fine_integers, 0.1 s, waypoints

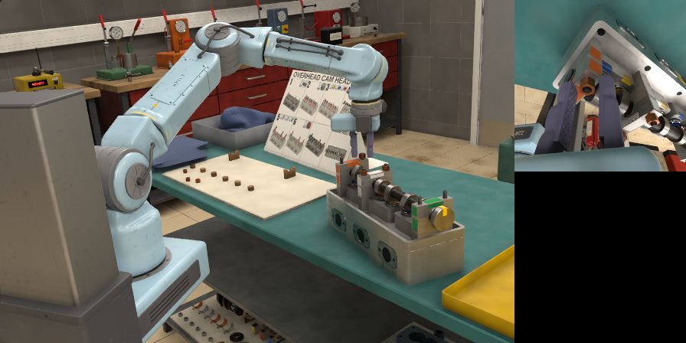R 482 -382 167, 1 -1 -100, 5 -100 1, 23. Base. Camera -688 -627 535, 87 39 -32, 38 -92 -9
48199,-38246,16723,31334,819,173,2330,0,0,0

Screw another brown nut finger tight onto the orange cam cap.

49082,-37791,16837,27776,14522,124,2329,-1,1,-1
